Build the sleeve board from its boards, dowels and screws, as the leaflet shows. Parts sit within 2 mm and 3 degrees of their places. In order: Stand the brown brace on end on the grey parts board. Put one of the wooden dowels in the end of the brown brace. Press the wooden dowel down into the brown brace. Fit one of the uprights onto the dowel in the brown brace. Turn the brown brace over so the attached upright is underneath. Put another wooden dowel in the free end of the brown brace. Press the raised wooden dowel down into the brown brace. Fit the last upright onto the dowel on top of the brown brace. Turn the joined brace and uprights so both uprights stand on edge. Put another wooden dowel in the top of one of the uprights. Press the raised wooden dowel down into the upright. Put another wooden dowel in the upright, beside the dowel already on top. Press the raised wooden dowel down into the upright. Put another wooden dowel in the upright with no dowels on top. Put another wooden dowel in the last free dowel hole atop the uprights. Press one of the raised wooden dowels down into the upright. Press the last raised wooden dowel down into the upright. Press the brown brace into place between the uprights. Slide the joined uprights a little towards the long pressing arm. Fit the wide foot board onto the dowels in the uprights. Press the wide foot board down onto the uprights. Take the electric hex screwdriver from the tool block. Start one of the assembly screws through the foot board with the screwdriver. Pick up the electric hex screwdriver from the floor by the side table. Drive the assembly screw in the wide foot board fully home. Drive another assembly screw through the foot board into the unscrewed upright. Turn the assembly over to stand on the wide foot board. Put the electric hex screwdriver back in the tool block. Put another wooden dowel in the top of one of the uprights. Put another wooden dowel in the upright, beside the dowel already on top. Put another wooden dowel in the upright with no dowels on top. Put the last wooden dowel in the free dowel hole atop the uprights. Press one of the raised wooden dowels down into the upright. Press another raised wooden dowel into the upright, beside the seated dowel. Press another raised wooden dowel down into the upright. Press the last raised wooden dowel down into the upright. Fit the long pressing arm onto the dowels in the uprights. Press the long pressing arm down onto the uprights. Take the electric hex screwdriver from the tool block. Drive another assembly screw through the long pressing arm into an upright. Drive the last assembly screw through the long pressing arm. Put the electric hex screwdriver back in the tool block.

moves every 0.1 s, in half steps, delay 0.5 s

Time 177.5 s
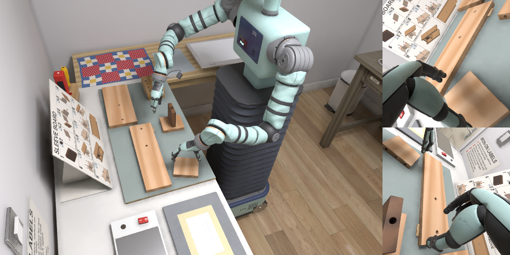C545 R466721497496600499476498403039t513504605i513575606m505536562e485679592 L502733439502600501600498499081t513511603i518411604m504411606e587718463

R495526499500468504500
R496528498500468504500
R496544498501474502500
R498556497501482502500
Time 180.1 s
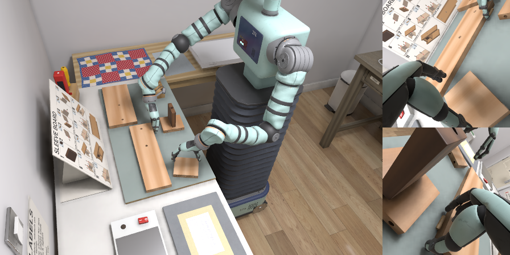C545 R463748494493600497529499404040t513503604i513576605m505537563e493688580 L503733439502600501600498499081t513511603i518411604m504411606e587718463

R498496513
R498496513
R498498513
R498498513
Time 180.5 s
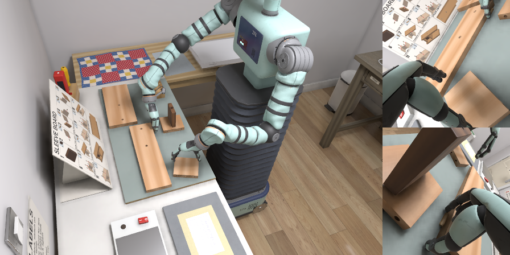C545 R462749497493600497529499404040t513503604i513576605m505537563e492689582 L503733439502600501600498499081t513511603i518411604m504411606e587718463

R498498513
R498498513
R498498513
R498496513i500499500
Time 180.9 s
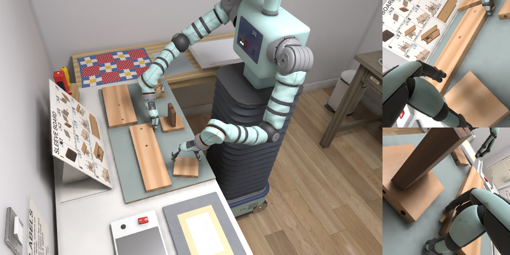C545 R461748499493600497528499404040t513503604i513576605m505537563e492689584 L503733439502600501600498499081t513511603i518411604m504411606e587718463

R498496513
R498498513
R498498513
R499496510
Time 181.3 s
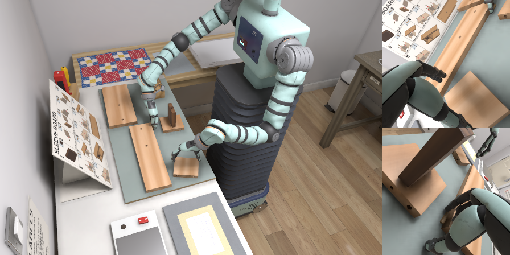C545 R461749501493600497529499404040t513503604i513576605m505537563e492689586 L503733439502600501600498499081t513511603i518411604m504411606e587718463

R499496510
R499498510
R500498507
R500496504
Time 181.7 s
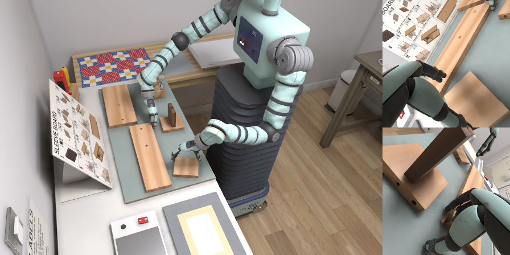C545 R460749504493600497528499404040t513503604i513575605m505537563e492689588 L503733439502600501600498499081t513511603i518411604m504411606e587718463

hold
hold
hold
hold
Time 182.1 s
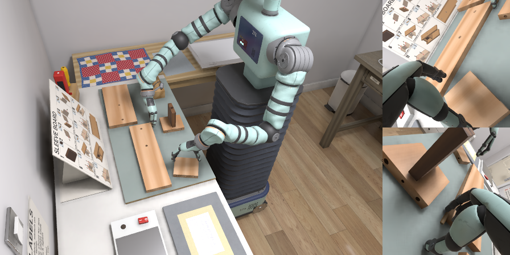C545 R459749505493600497529499404040t513503604i513575605m505537563e491689590 L503733439502600501600498499081t513511603i518411604m504411606e587718463

hold
hold
hold
R502494499
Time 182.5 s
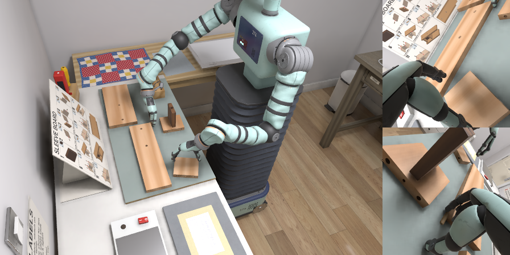C545 R459749506493600497529499404040t513503604i513575605m505537563e491689590 L503733439502600501600498499081t513511603i518411604m504411606e587718463

R502488496499502498500
R503480498498508497500
R503472501496514493500
R500468504493518488500
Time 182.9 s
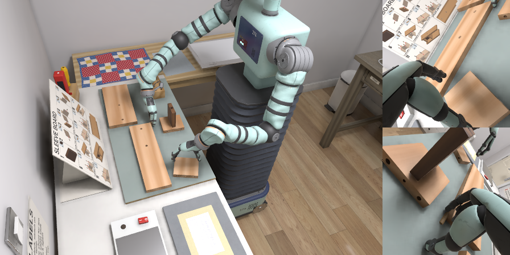C545 R459748506493600497529499404040t513503604i513575605m505537563e491689590 L503733439502600501600498499081t513511603i518411604m504411606e587718463

R500470504492522486500
R498482504492526486500
R498492501492524486500
R501496502495514491500
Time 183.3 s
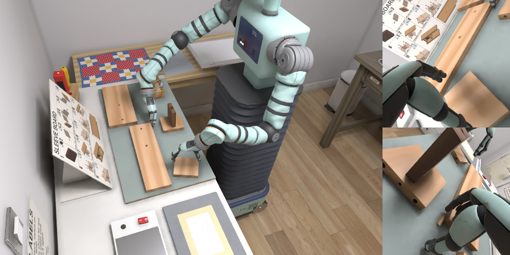C545 R459745505496600496523497403040t513503604i513575605m505537563e491688591 L503733439502600501600498499081t513511603i518411604m504411606e587718463

R501498502498504497500
R501498502
R501496502500500500500
hold
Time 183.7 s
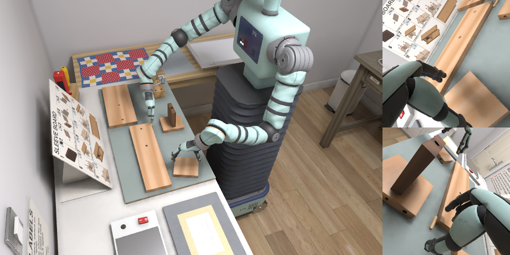C545 R459741506505599490504490401040t513503604i513575605m505537563e491689595 L503733439502600501600498499081t513511603i518411604m504411606e587718463

R501498502500502500500t500503500i500497500
R501498502496512493500t500509500i500492500
R499496503493522488500t500513500i500488500
R498494504492526486500t500511500i500488500
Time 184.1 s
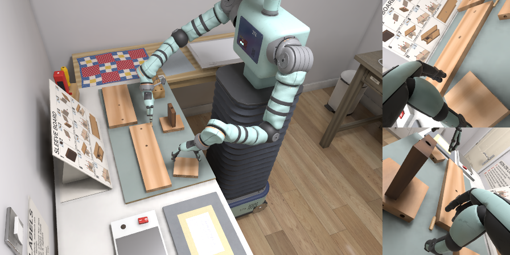C545 R459741506507599489502489401040t513503604i513575605m505537563e491689596 L502733439502600501600498499081t513511603i518411604m504411606e587718463

R500496504493526483500t500510500i500488500
R502496503493526483500t500508500i500495500
R499496503491526484500t500507500i500494500
R499496503491526484500t500502500i501494499m500500499e504504514
R499496503492526486500t500499500i500497500m501500500
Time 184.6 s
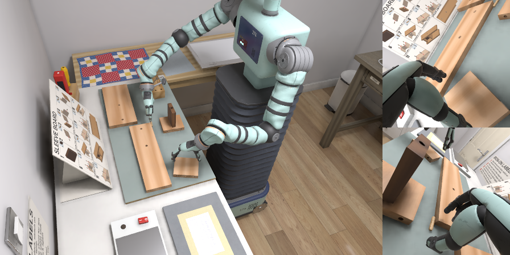C545 R459741506512598484487485402024t513514604i513565605m505537563e492690598 L503733439502600501600498499081t513511603i518411604m504411606e587718463

R499498503491524484500t500502499i500497499
R499498505491524484500t501510497i501490497m500500499
R498498504494526485500t500501500i500498500m499500500
R499496503493526483500t500507499i501493498m499500499
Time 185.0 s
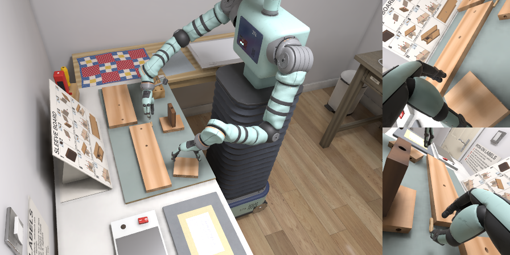C545 R459741507520595476468483407013t513521604i513558606m505537562e493692602 L503733439502600501600498499081t513511603i518411604m504411606e587718463

R501496502491526484500t499496502i499507502m500500501
R499498503492526486500
R499498503492526486500
R499496503491526484500
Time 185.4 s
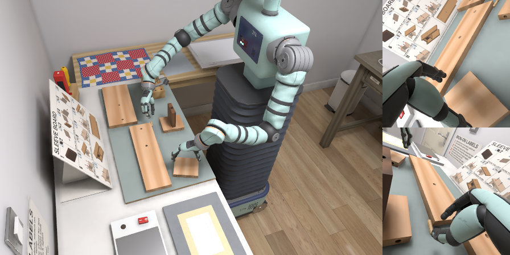C545 R458741507526590465446483418004t514526603i514549604m505536562e495694604 L502733439502600501600498499081t513511603i518411604m504411606e587718463

R500496504493526483500
R502498503494526485500
R503502501492526486500
R504506500491526484500
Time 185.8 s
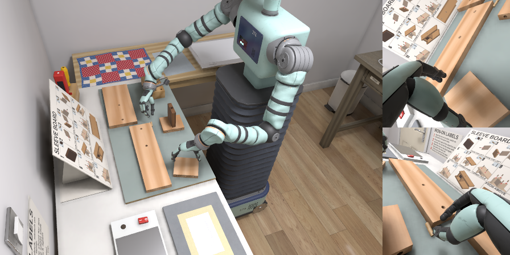C545 R458741507528584454429486431010t513523605i513555605m505536563e498697607 L503733439502600501600498499081t513511603i518411604m504411606e587718463

R504514500494526485500
R505520497493524488500
R504520495493522488500
R502516496494518490500
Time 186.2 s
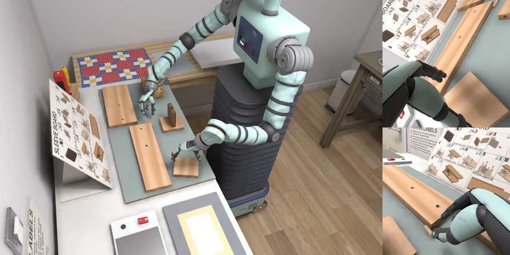C545 R459742508528578443415492448011t512523605i513556606m505537563e503702607 L502733439502600501600498499081t513511603i518411604m504411606e587718463

R502508499497512495500
R503504501499506498500
R503500501499502498500
hold
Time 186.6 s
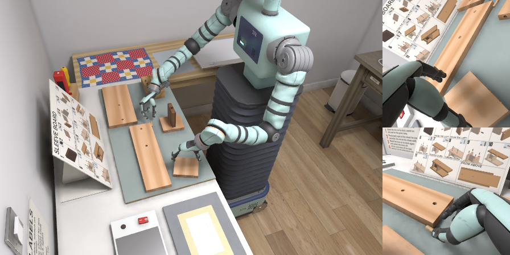C545 R459745507525572435407499463011t512523605i513556606m505537563e510708605 L503733439502600501600498499081t513511603i518411604m504411606e587718463

hold
hold
R503498501500504500500
R505500501500506500500
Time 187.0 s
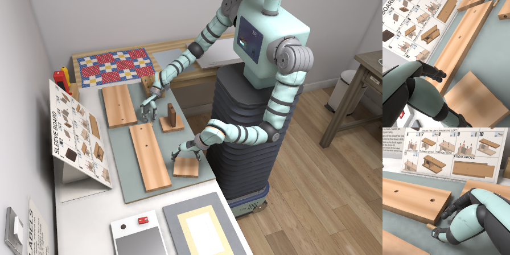C545 R460748506523569432405503470011t512523605i513556606m505537563e513710603 L503733439502600501600498499081t513511603i518411604m504411606e587718463

R507502500500510500500
R508504498500514500500
R506508499
R504508500501504502500
R503506501
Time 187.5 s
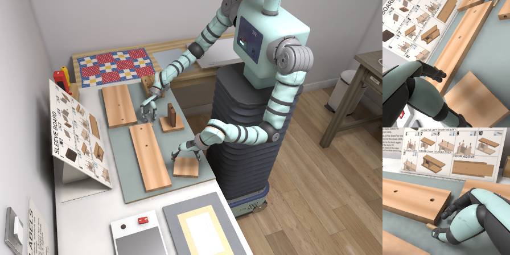C545 R460748506522569431404503472011t512523605i513556606m505537563e515711603 L502733439502600501600498499081t513511603i518411604m504411606e587718463

hold
R501498502
hold
hold
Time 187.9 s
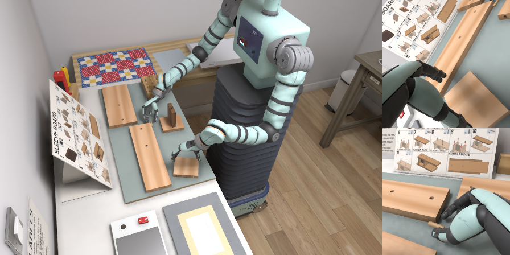C545 R461750506517569430402503479011t512523605i513556606m505537563e519714600 L503733439502600501600498499081t513511603i518411604m504411606e587718463

hold
R503498501
R501500502
R500500500
hold
R503500501
hold
